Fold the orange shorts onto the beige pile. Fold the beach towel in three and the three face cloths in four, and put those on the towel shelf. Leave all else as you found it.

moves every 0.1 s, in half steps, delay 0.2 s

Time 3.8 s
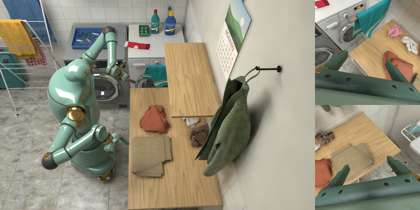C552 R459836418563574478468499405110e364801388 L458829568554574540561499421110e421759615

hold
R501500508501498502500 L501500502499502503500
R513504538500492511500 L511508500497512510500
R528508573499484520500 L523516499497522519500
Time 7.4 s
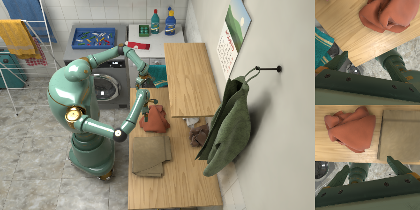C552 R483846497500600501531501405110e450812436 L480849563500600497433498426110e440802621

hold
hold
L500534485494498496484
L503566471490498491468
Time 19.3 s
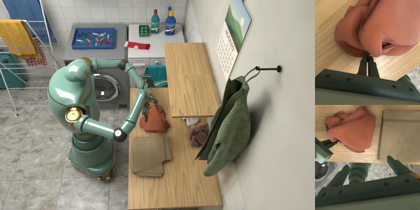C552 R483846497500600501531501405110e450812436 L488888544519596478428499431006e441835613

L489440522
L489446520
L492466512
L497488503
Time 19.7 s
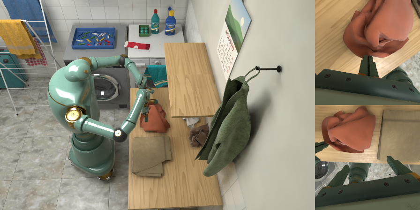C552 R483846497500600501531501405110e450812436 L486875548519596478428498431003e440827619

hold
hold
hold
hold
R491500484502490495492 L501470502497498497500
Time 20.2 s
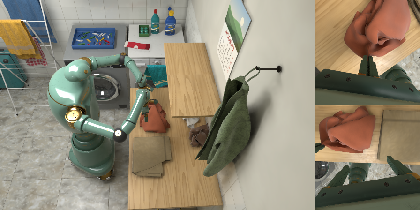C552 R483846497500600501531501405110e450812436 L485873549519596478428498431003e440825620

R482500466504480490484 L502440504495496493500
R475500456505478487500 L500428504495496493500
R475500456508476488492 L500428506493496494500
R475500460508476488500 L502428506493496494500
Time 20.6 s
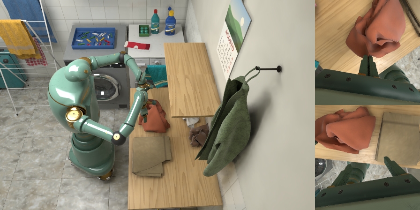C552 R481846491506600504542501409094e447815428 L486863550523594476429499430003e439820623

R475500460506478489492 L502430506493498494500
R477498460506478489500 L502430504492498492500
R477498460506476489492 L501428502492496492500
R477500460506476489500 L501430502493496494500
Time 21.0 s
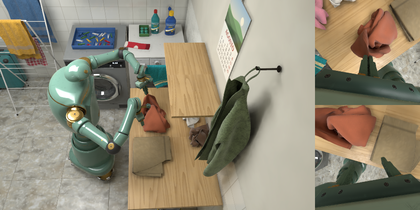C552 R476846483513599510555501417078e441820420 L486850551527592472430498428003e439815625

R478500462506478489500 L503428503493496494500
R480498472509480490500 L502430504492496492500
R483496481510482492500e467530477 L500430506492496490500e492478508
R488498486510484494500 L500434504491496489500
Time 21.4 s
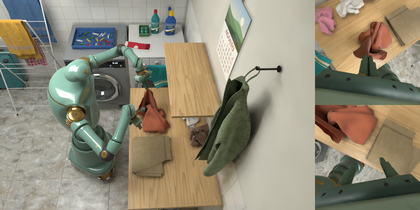C552 R472846475519596518569500427070e432825410 L487835551532589468432498426003e437807626

R488500487510484494500 L499434503491496489500
R488500486510484494500 L499434503492496490500
R488498486511484491500 L501432502492498490500
R486498486511482491500 L502432504491498489500
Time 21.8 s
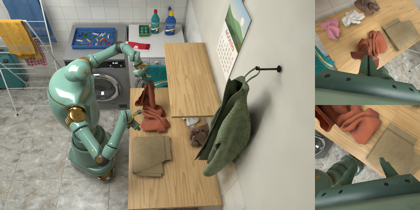C552 R469846472522593530578502438070e424832404 L487820552541584463435498424003e435801628

R487498488510482494500 L499434503491496489500
R487498488510484494500 L497432503491496489500
R488500486512484493500 L497430503491496489500
R486498486512484493500 L497430503491496489500
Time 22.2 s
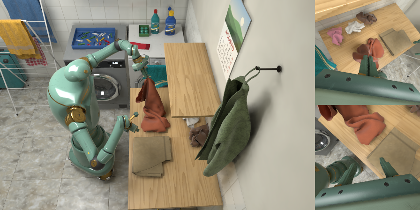C552 R467846469523589540586502448070e416836401 L487806552548578459436499423003e434796629

R486498486510484492500 L497430503492496490500
R486496486510484492500 L497430503492496490500
R487498488510484494500e476524499 L497434503491496489500
R491498493 L499458503
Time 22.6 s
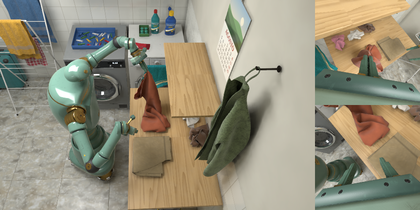C552 R464845466523584549591500458070e411839399 L487793553554572456438499422003e432791629

hold
R500500500500500500500
R500500500
hold
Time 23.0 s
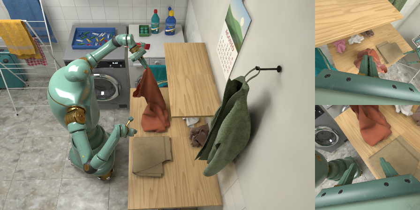C552 R463845465521582553593500463070e407842399 L487786553557568455439499421003e431788629

hold
L498498501
hold
hold
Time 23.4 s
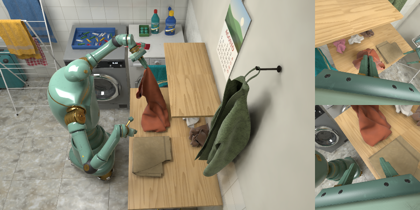C552 R463845465521582553593500463070e407842399 L487786553557568455439499421003e431788629

L498496501
hold
hold
hold
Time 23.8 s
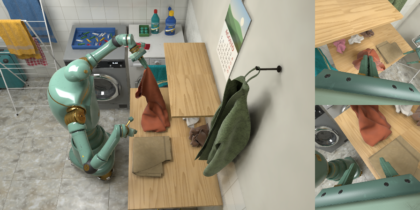C552 R463845465521582553593500463070e407842399 L487786553557569455439499421003e431788629

hold
hold
hold
hold
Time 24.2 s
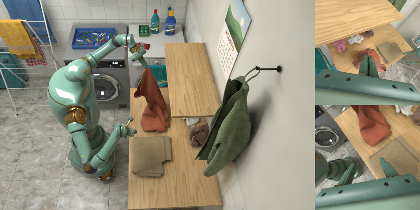C552 R463845465521582553593500463070e407842399 L487786553557569455439499421003e431788629

hold
hold
hold
hold
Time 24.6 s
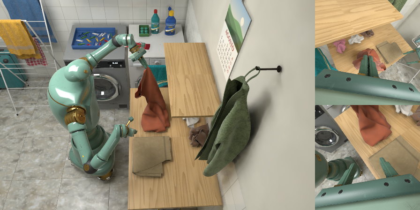C552 R463845465521582553593500463070e407842399 L487786553557569455439499421003e431788629

hold
hold
hold
hold
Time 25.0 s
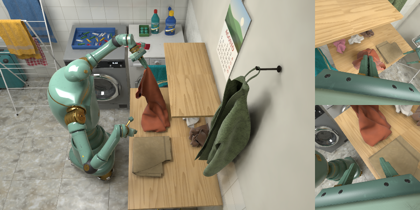C552 R463845465521582553593500463070e407842399 L487786553557569455439499421003e431788629

hold
hold
hold
hold
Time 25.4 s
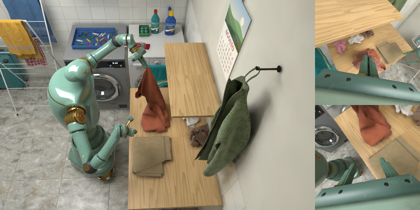C552 R463845465521582553593500463070e407842399 L487786553557569455439499421003e431788629

hold
hold
L496472500498498494500
L493446499494498492500
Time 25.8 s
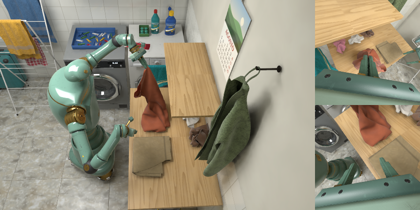C552 R463845465521582553593500463070e407842399 L487786553557569455439499421003e431788629

L491432499494498490500
L492430501494496490500
L492430501494496490500
L491430499491496489500
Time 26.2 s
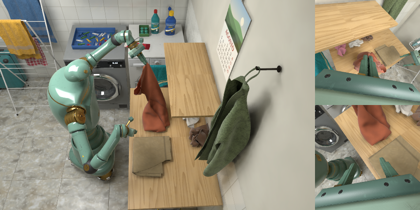C552 R463845465521582553593500463070e407842399 L486775553561564453440499420003e430784628

L492428497491496489500
L493428499494498490500
L494430500494498490500
L494430500493496488500
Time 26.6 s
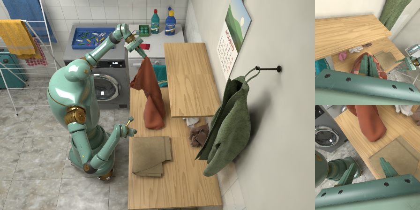C552 R463845465521582553593500463070e407842399 L485761553567557452442499419003e429778626

L493432503493496488500
L492430501493496488500
L492430501491496489500
L489428500491496489500
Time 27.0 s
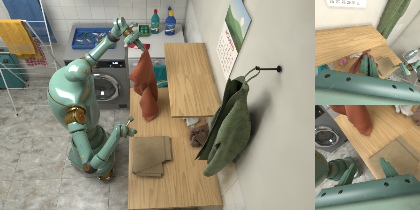C552 R463845465521582553593500463070e407842399 L484747553572549451443500418003e427772622

L489430500494498490500
L492432501494498490500
L494458500
hold
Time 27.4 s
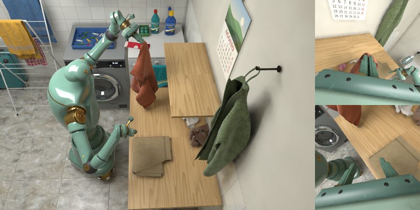C552 R463845465521582553593500463070e407842399 L483732553576542450445499417003e425766618

L500498500499498498500
hold
hold
hold
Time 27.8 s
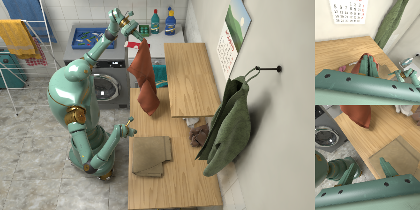C552 R463845465521582553593500463070e407842399 L483729553577540450446499416003e424763616

hold
hold
hold
hold
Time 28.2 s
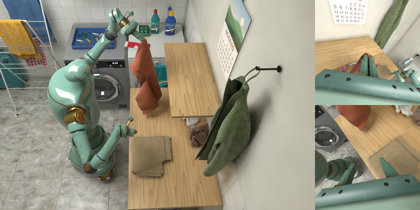C552 R463845465521582553593500463070e407842399 L482729553577540450446499416003e424763616

hold
hold
hold
hold
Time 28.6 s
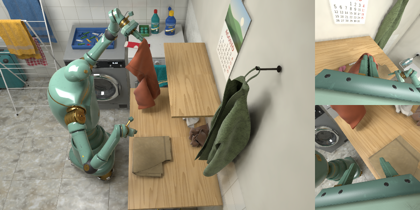C552 R463845465521582553593500463070e407842399 L482729553577540450446499416003e424763616

hold
hold
hold
hold
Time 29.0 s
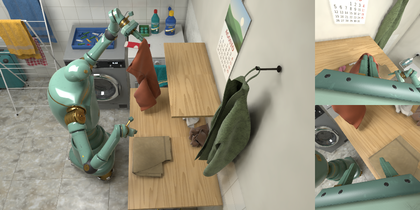C552 R463845465521582553593500463070e407842399 L482729553577540450446499416003e424763616

hold
hold
hold
hold
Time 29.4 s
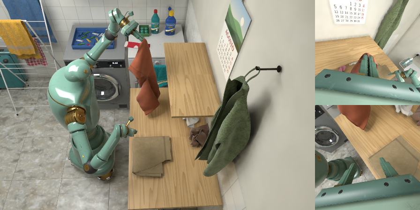C552 R463845465521582553593500463070e407842399 L482729553577540450446499416003e424763616

hold
hold
hold
hold
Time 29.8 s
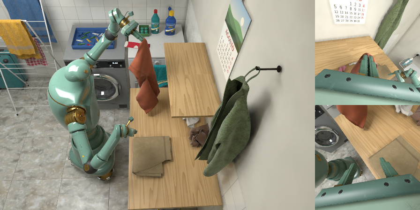C552 R463845465521582553593500463070e407842399 L482729553577540450446499416003e424763616

hold
hold
hold
hold
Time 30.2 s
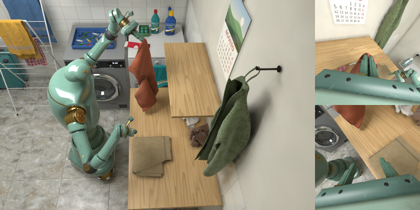C552 R463845465521582553593500463070e407842399 L482729553577540450446499416003e424763616

hold
hold
hold
hold
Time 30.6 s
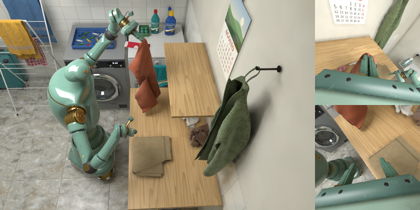C552 R463845465521582553593500463070e407842399 L482729553577540450446499416003e424763616

hold
hold
hold
hold
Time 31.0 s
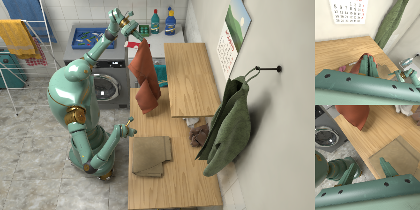C552 R463845465521582553593500463070e407842399 L482729553577540450446499416003e424763616

hold
hold
hold
hold
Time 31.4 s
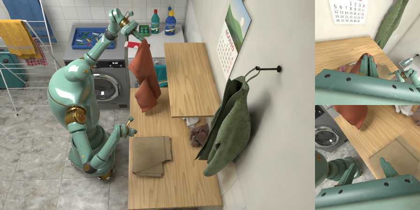C552 R463845465521582553593500463070e407842399 L482729553577540450446499416003e424763616

R500502515513498495505
R502504532528496489500
R504506537533496486500
R506504534533498486500
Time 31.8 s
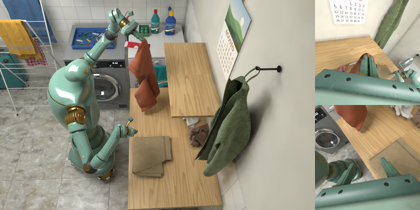C552 R463845467523578559593500464075e407844399 L482729553577540450446499416003e424763616

R506504534531498487500e487580557
R504504535534496488505e486580566
R504504535534496488500
R504504531530498488500
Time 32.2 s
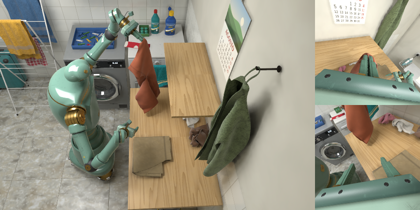C552 R465846475528559576594500466080e403861409 L482729552577540450446499416003e424763616

R503502518518500492500
R500500506507500497500 L498496501499500498500
hold
hold
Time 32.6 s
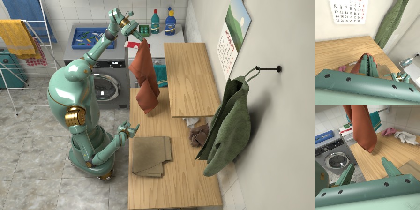C552 R465847481530542586595500467080e400873421 L483729553577540450446499416003e424763616

hold
R498498501
hold
hold
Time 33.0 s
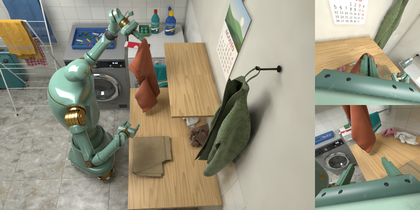C552 R465847481530542586595500467080e400874422 L483729553577539450446499416003e424763616

hold
hold
hold
hold
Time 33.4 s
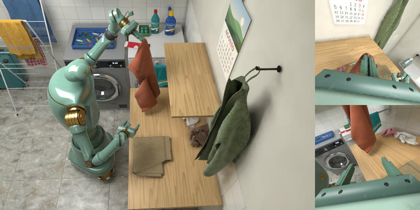C552 R465847481530542586595500467080e400874422 L483729553577539450446499416003e424763616

hold
hold
hold
hold
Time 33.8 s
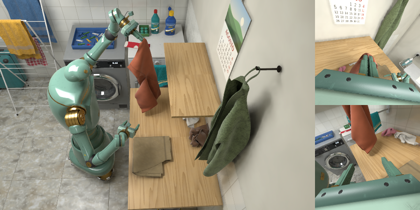C552 R465847481530542586595500467080e400874422 L483729553577539450446499416003e424763616

hold
hold
hold
hold
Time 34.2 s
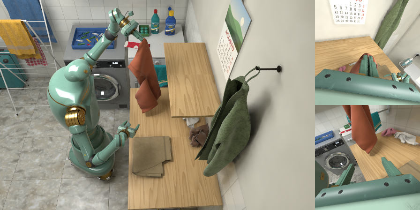C552 R465847481530542586595500467080e400874422 L483729553577539450446499416003e424763616

hold
hold
hold
hold
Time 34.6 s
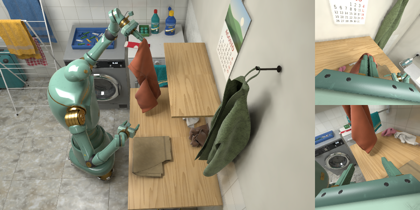C552 R465847481530542586595500467080e400874422 L483729553577539450446499416003e424763616

hold
hold
hold
hold
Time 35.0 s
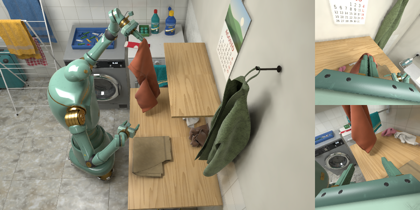C552 R465847481530542586595500467080e400874422 L483729553577539450446499416003e424763616

hold
hold
hold
hold
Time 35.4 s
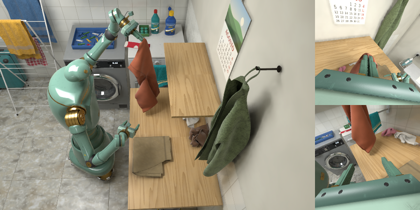C552 R465847481530542586595500467080e400874422 L483729553577539450446499416003e424763616

hold
hold
hold
hold
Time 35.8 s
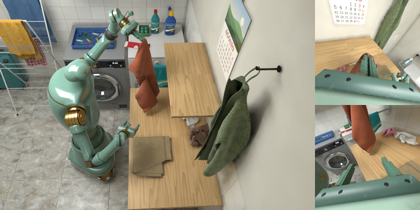C552 R465847481530542586595500467080e400874422 L483729553577539450446499416003e424763616

hold
hold
hold
hold
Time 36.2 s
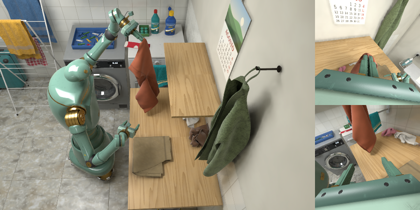C552 R465847481530542586595500467080e400874422 L483729553577539450446499416003e424763616

hold
hold
hold
hold
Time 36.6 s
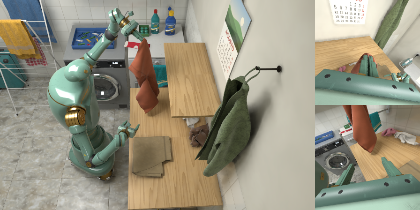C552 R465847481530542586595500467080e400874422 L483729553577539450446499416003e424763616

hold
hold
hold
hold
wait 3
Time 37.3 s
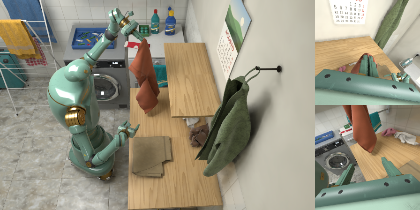C552 R465847481530542586595500467080e400874422 L483729553577539450446499416003e424763616

hold
hold
hold
hold
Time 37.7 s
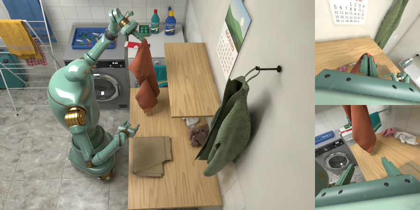C552 R465847481530542586595500467080e400874422 L483729553577539450446499416003e424763616

hold
hold
hold
hold
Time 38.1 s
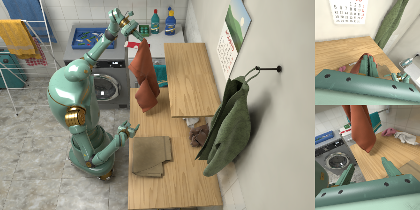C552 R465847481530542586595500467080e400874422 L483729553577539450446499416003e424763616

hold
hold
hold
hold
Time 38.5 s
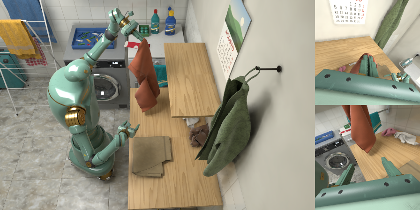C552 R465847481530542586595500467080e400874422 L483729553577539450446499416003e424763616

hold
hold
hold
hold
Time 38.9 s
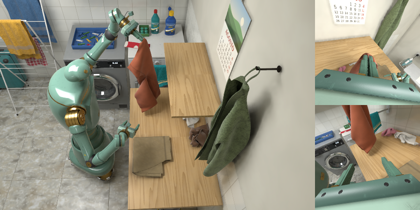C552 R465847481530542586595500467080e400874422 L483729553577539450446499416003e424763616

hold
hold
hold
hold
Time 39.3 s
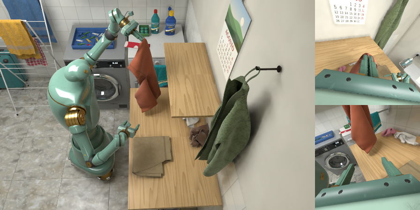C552 R465847481530542586595500467080e400874422 L483729553577539450446499416003e424763616

hold
hold
hold
hold
